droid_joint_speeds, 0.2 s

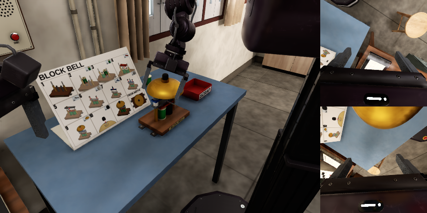R joints 75 40 -102 126 -53 -32 56, 359 -15 1039, 24 35 -91, -92 -23 -33, 110. L joints -31 124 12 100 -61 24 119, 450 441 1158, 0 0 -100, 0 100 0, 110. Torso joints 915. Base. Camera 180 572 1382, 25 -79 -56, -96 -29 0

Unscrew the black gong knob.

[0.73, 0.00, -0.42, -0.04, -0.22, 0.74, 0.63, 0.00, 0.00, 0.00, 0.00, 0.01, 0.00, -0.01, 0.00, 0.00, 0.003, 0.000, 0.000, 0.00]
